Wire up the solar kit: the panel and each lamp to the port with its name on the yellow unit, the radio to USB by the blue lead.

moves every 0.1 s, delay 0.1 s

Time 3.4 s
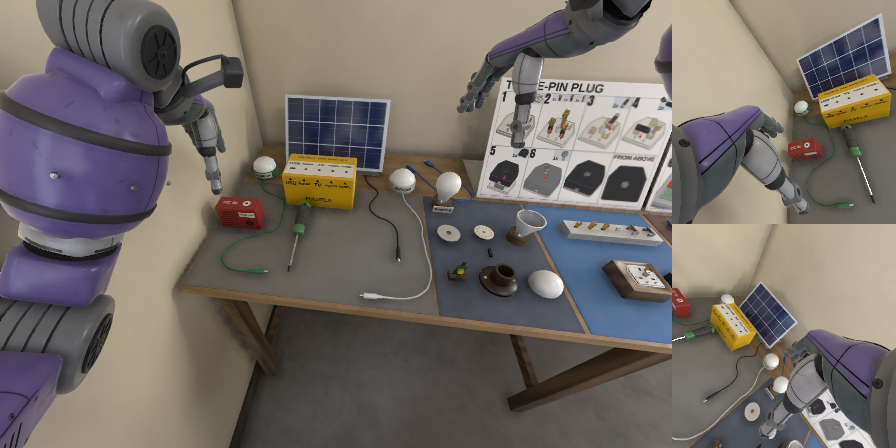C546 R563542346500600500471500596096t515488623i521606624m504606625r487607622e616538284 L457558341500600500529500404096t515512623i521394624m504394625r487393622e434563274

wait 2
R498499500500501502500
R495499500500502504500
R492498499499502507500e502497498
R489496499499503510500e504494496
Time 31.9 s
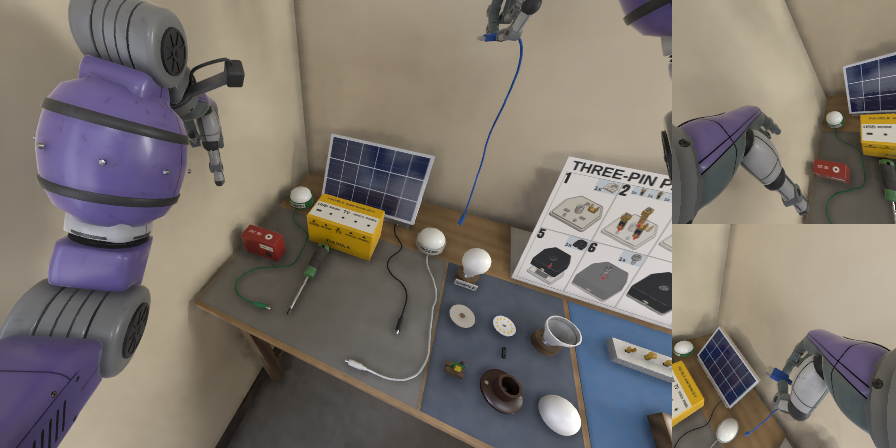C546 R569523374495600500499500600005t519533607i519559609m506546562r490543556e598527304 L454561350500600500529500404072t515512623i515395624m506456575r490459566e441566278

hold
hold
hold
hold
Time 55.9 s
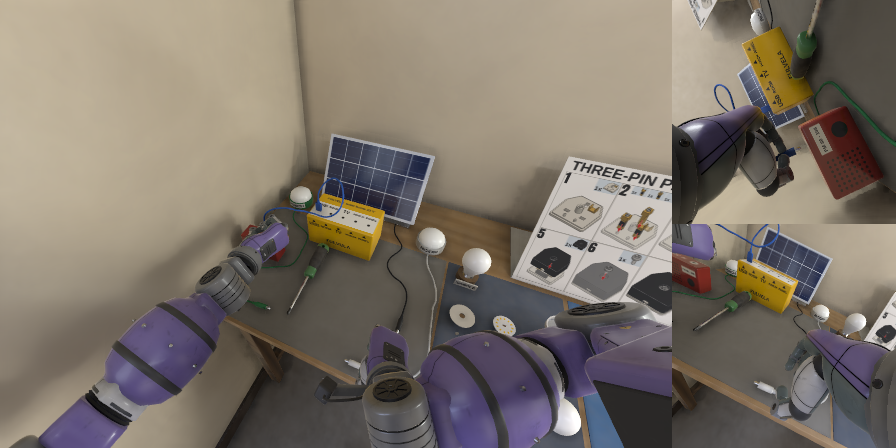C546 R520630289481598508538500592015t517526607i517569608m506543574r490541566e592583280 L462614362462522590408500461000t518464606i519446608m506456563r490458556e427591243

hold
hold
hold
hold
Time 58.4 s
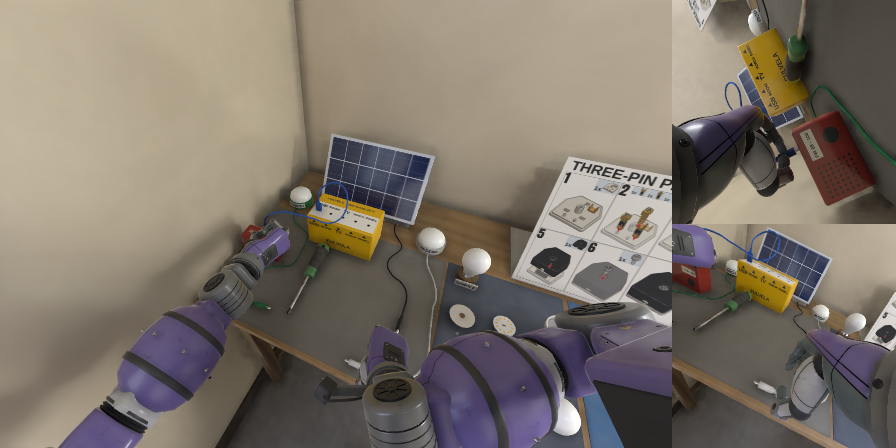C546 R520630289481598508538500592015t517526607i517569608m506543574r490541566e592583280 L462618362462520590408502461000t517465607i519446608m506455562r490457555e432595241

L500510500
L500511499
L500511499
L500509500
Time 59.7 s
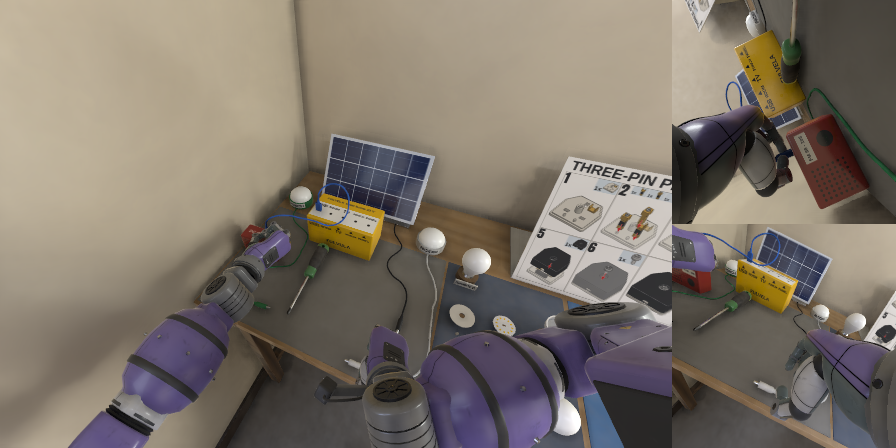C546 R520630289481598508538500592015t517526607i517569608m506543574r490541566e592583280 L463620362462520590408502461000t517465607i521446608m506455562r490457555e433595241

L500499500t499502500i497498500
L500497500t500503500i499498499
L500497498t500503500i499497500
L503497493t501508500i499490500m500501504r500502504
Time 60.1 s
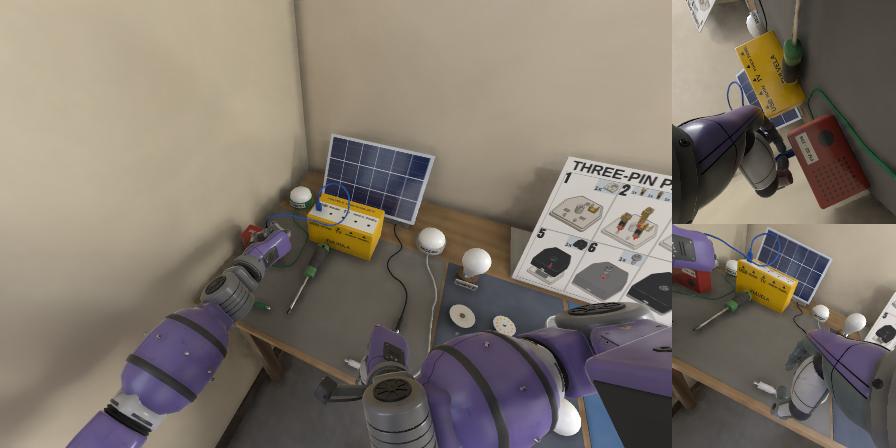C546 R520630289481598508538500592015t517526607i517569608m506543574r490541566e592583280 L463619361462520590408502461004t515468606i519443608m506455562r490457555e432595240

L506497487499499499500t501505500i499491500m500502507r500503506
L509494480491495496500t501502500m500501508r500503507
L511492475483490493500t501499500m500501507r500501506
L512491474478487490500m500500505r500500505
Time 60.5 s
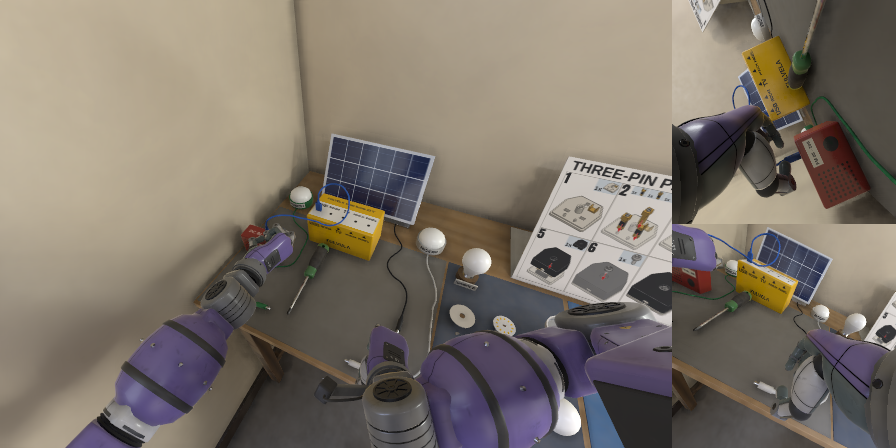C546 R520630289481598508538500593015t517526607i517569608m506543574r490541566e592583280 L465617355458528587410502456012t516473606i518434608m506456570r490460562e427593239

L512493474476486487500
L510493476476486485500
L508493477477486484500m500500501
L505494478478486483500
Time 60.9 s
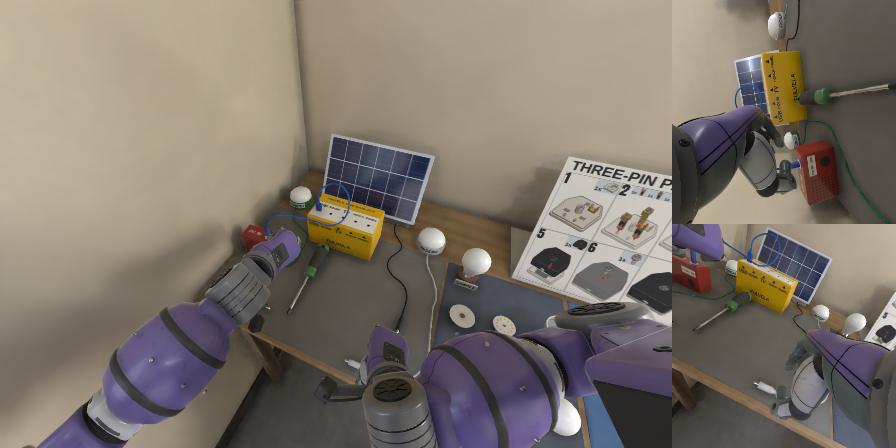C546 R520630289481598508538500592015t517526607i517569608m506543574r490541566e592583280 L469615343452562563421501439012t517472606i518434608m506457574r490460566e427592242

L502495478479486481500e504499507
L497498479480486480500
L491502479481485479500
L486505482483485479500
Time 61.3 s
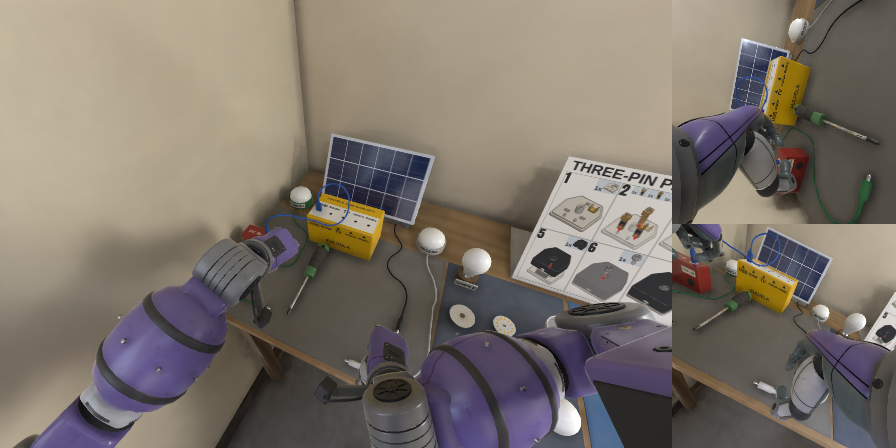C546 R520630289481598508538500592015t517526607i517569608m506543574r490541566e592583280 L470615334461585536432501426012t517472606i518434608m506457574r490460566e428592243

L482507484484486478500
L478510487484486477500
L477513491486486477500
L478519494488486476500
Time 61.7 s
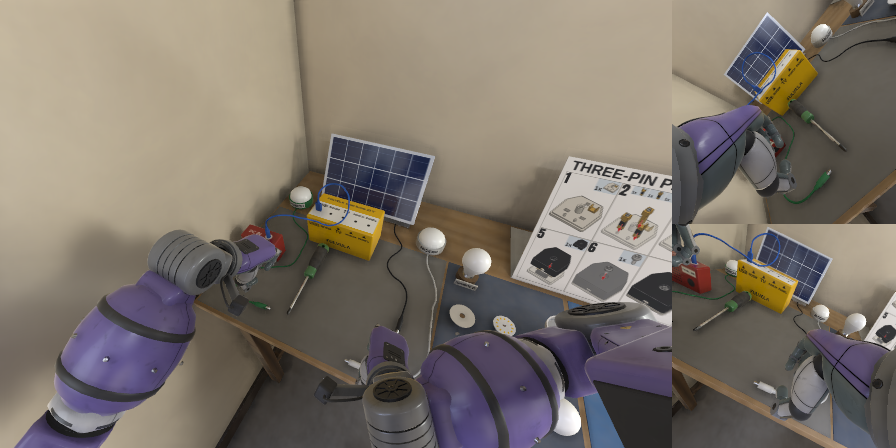C546 R520630289481598508538500593015t517526607i517569608m506543574r490541566e592583280 L463619325490599506451500413012t517472606i518434608m506457574r490460566e425593238

L481523496489486477500
L488523497493490484500
L494519499497495492500
L498512500
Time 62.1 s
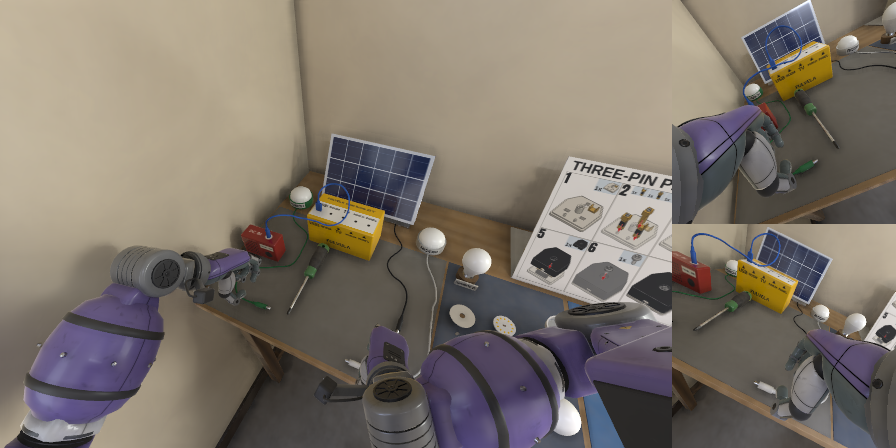C546 R520630289481598508538500592015t517526607i517569608m506543574r490541566e592583280 L458628323519598493467500406012t517472606i518434608m506457574r490460566e425595233

L500505500
L500502500500500500500
L500500500
hold
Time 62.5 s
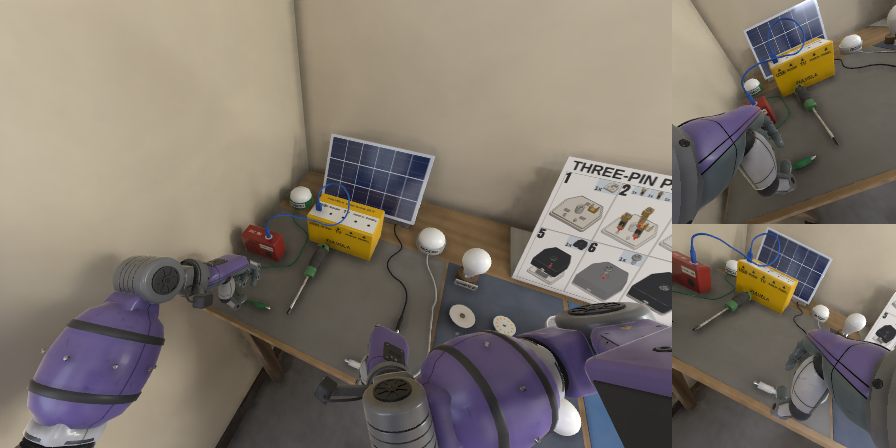C546 R520630289481598508538500592015t517526607i517569608m506543574r490541566e592583280 L457630323520598493467500406012t517472606i518434608m506457574r490460566e426595233

hold
R496508501500499500500
R493516501
R493523501500499500500
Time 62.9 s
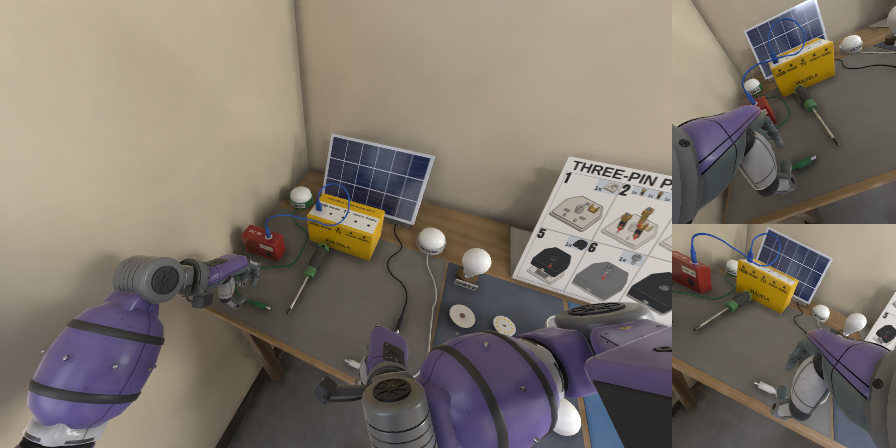C546 R519632289481598508537500593015t517526607i517569608m506543574r490541566e591584279 L457630323520598493467500406012t517472606i518434608m506457574r490460566e426595233

R495524501
R498521500500499500500e498502499
R499516500
R500508500
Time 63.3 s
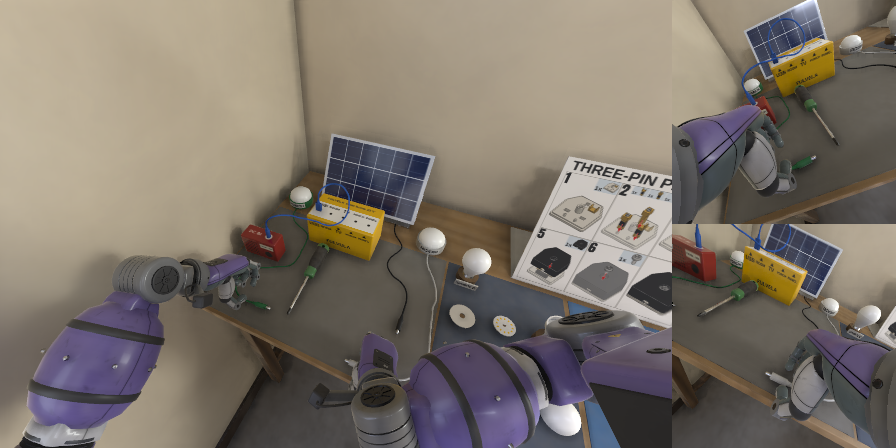C546 R517641289481598507536500593015t517526607i517569608m506543574r490541566e589585278 L457630323520598493467500406012t517472606i518434608m506457574r490460566e426595233

R500503500
hold
R501503500500500500500t500499501
hold
Rt500502501i500498501
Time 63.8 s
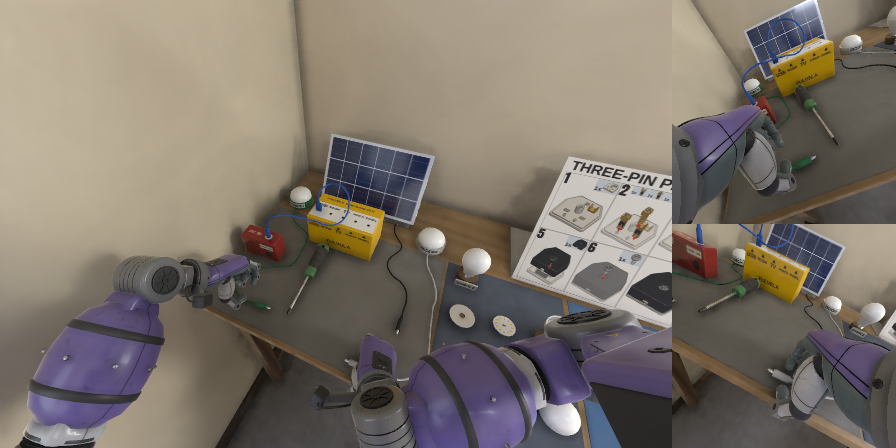C546 R517642290481598507536500593015t517526606i517568607m506543574r490541566e590585278 L457630323520598493467500406012t517472606i518434608m506457574r490460566e426595233

Rt500504501i500495501
Ri500495500
Rt500504500i500495500
R500503501i500495500
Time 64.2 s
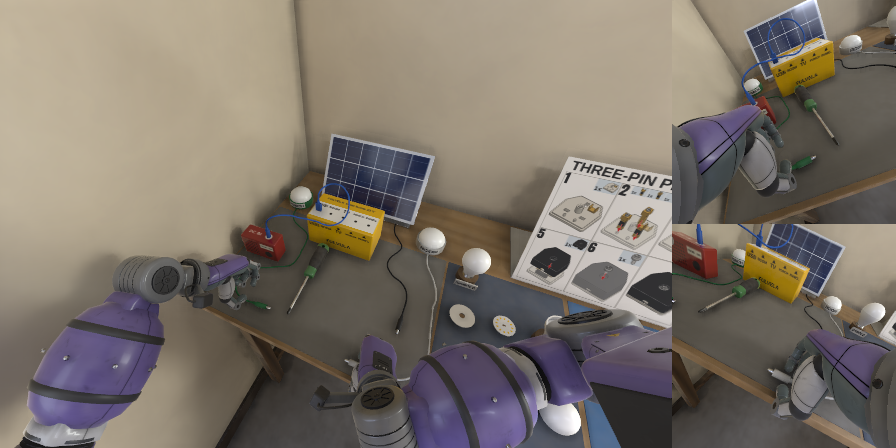C546 R517642289480598507536500593011t517527606i518564608m506543574r490541566e590585278 L458630323520598493467500406012t517472606i518434608m506457574r490460566e426595233

Ri500495500
Rt500503500i500495500
Rt500503501i500495501
Rt500504501
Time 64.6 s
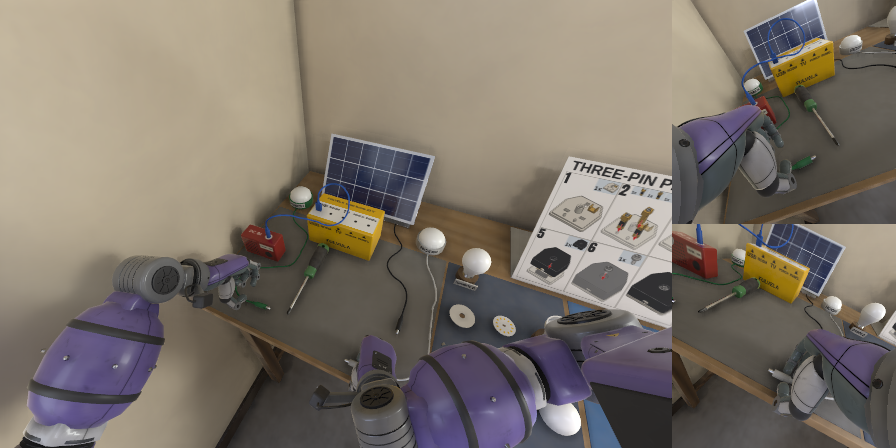C546 R517642290481598507536500593005t517531606i518559607m506543574r490541566e589585278 L457630323520598493467500406012t517472606i518434608m506457574r490460566e426595233

Rt500504501i500496501
Rt500504500i500495500
Rt500501499i500498498
R501502499t501507496i502493495m500500498r500500498
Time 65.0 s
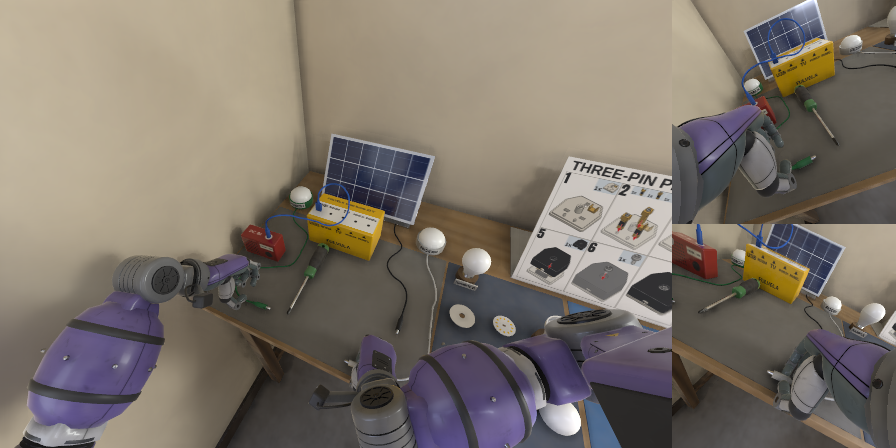C546 R517642290481598508536500593001t517534606i519556608m506543574r490541566e589585278 L457630323520598493467500406012t517472606i518434608m506457574r490460566e426595233

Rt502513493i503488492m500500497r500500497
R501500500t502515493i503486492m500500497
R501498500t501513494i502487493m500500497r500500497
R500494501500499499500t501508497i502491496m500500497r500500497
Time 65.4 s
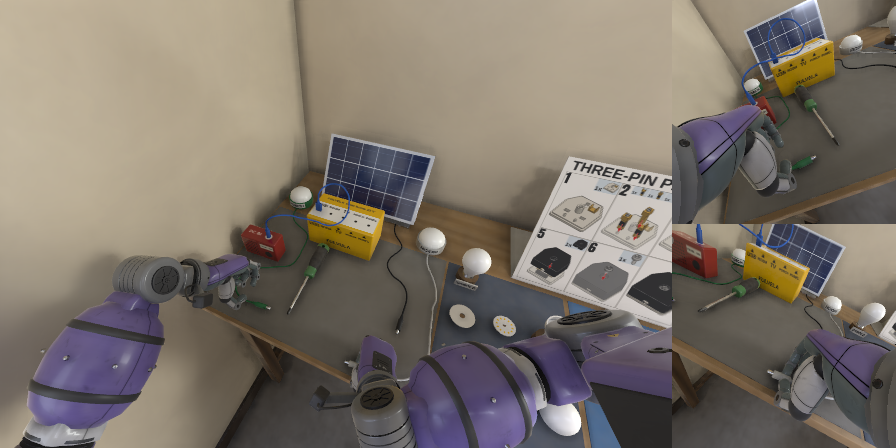C546 R517642290481598507536500593000t518535605i519554607m506543571r490541563e590585278 L458630323520598493467500406012t517472606i518434608m506457574r490460566e426595233

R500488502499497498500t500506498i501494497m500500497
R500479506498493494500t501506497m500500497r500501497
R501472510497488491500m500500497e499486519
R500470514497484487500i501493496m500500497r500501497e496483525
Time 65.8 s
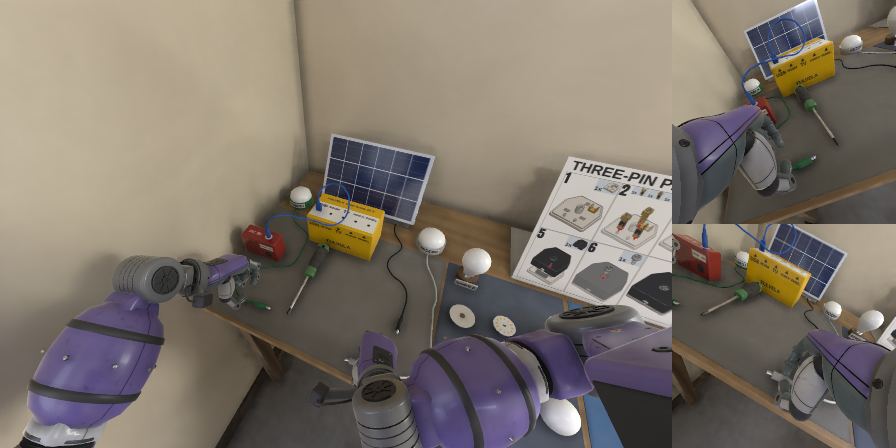C546 R517636291486599505529500596000t517535606i519555608m506543567r490541560e590582282 L457630323520598493467500406012t517472606i518434608m506457574r490460566e426595233

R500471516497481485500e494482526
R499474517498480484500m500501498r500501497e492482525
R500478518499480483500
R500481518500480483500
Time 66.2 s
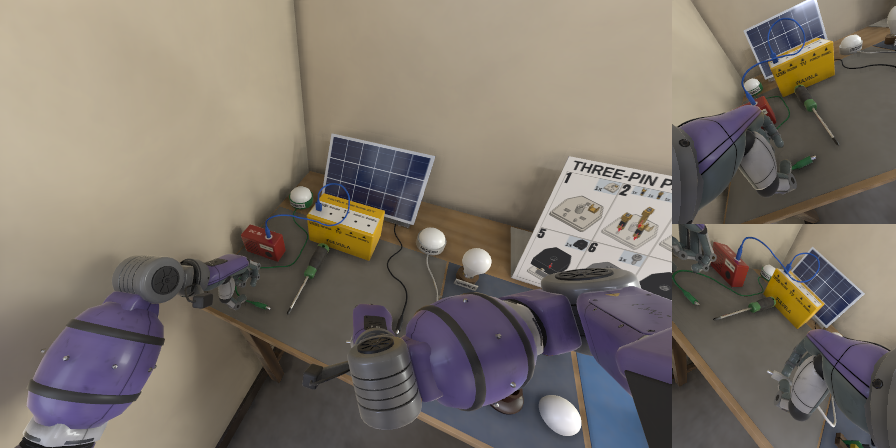C546 R518624297507600500503499600000t518535606i519554608m506544564r490542557e587575293 L458630323520598493467500406012t517472606i518434608m506457574r490460566e426595233

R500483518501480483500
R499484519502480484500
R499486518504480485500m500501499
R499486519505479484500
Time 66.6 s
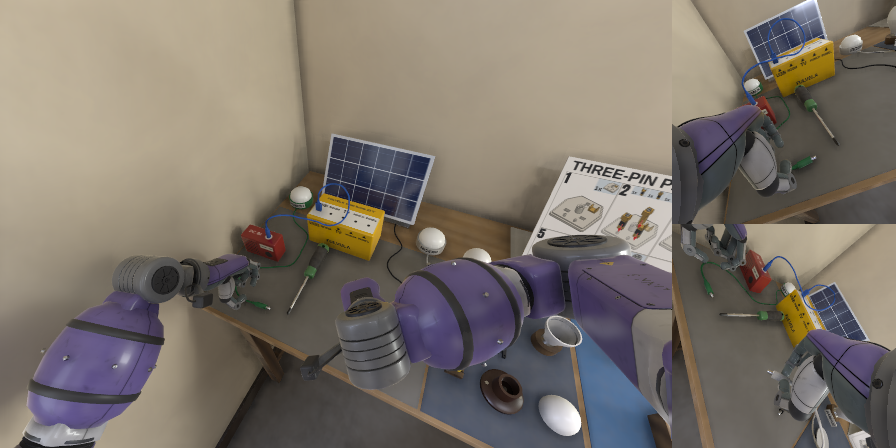C546 R519617305529595508474500597000t518535606i519555608m506544564r490543556e584568300 L457630323520598493467500406012t517472606i518434608m506457574r490460566e426595233

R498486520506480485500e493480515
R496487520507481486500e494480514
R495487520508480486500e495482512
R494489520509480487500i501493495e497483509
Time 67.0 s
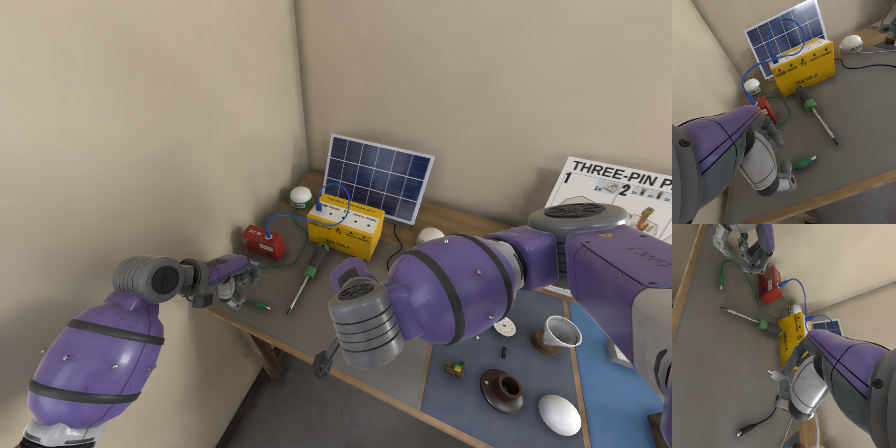C546 R518611315544585528447500585000t518535606i519555608m506545563r490543556e581560305 L457630323520598493467500406012t517472606i518434608m506457574r490460566e426595233

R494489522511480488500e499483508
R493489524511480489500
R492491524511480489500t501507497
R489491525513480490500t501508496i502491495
